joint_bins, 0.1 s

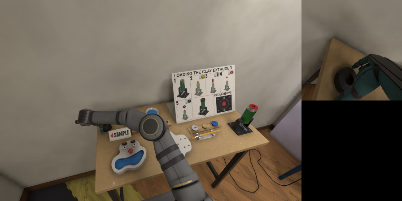R joints -3 68 63 67 -96 81 100, 577 251 17, 0 0 -100, 85 -53 0, 51, tips 12 -4 105, 12 83 105, 5 37 62. Torso joints 456. Base. Camera 22 137 638, 74 -20 -64, -27 -96 0

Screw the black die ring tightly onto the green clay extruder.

128 128 128 128 128 128 128 147 128 131 128 128 125 128 128 128 128 128 128 128 128
